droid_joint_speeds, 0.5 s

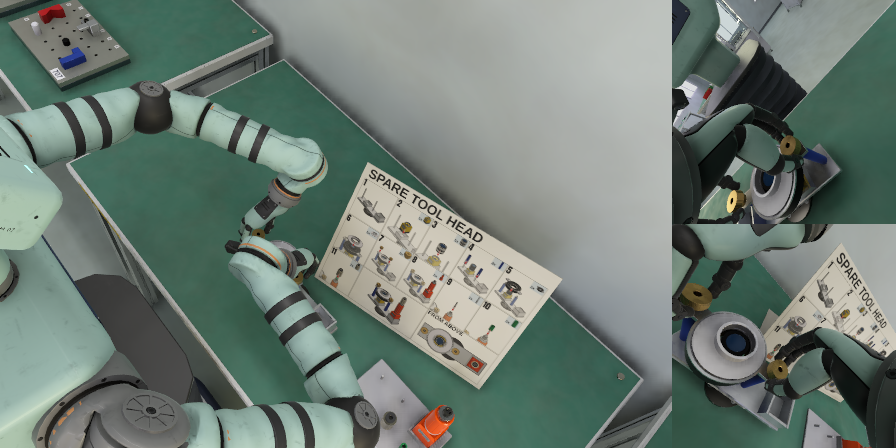R joints 52 35 -64 118 61 -116 121, 423 -63 134, 0 -1 -100, 100 -3 0, 26, tips 13 19 105, 21 58 106, 6 58 105. L joints 77 24 -78 65 154 -123 -83, 423 61 134, 0 0 -100, 100 -2 0, 26, tips 13 -19 105, 20 -58 105, 5 -57 105. Torso joints 319. Base. Camera 88 -429 1080, 42 36 -83, 75 -65 10

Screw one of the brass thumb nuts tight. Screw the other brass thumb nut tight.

[0.18, 0.49, -0.13, -0.16, 0.35, 1.87, -2.73, 0.62, 0.000, 0.003, 0.000, 0.000, 0.000, 0.000, 0.000, 0.000, 0.000, -0.32, 0.57, 0.22, 0.71, -0.68, 1.48, 1.05, 0.64, -0.002, -0.002, 0.000, 0.000, -0.003, 0.000, 0.002, -0.005, 0.000, -0.001, 0.000, 0.000, 0.000]
